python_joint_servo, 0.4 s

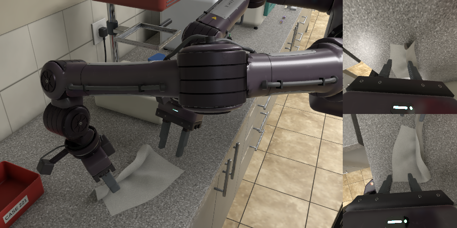R joints 96 -15 -104 73 -55 6 -78, 424 251 82, 6 36 -93, 98 -17 0, 44. L joints 106 52 -126 64 -80 36 -24, 502 415 80, -17 -27 -95, 85 -53 0, 44. Torso joints 795. Camera 144 852 647, 35 -74 -57, -90 -43 2
right.servo_j([1.674, -0.257, -1.822, 1.279, -0.957, 0.106, -1.370])
right.gripper.move(0.044)
left.servo_j([1.843, 0.908, -2.208, 1.113, -1.401, 0.631, -0.420])
left.gripper.move(0.044)
torso.move(0.795)

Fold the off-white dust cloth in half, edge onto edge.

right.servo_j([1.589, -0.275, -1.888, 1.263, -0.885, 0.043, -1.386])
right.gripper.move(0.035)
left.servo_j([1.766, 0.969, -2.185, 1.188, -1.301, 0.559, -0.389])
left.gripper.move(0.035)
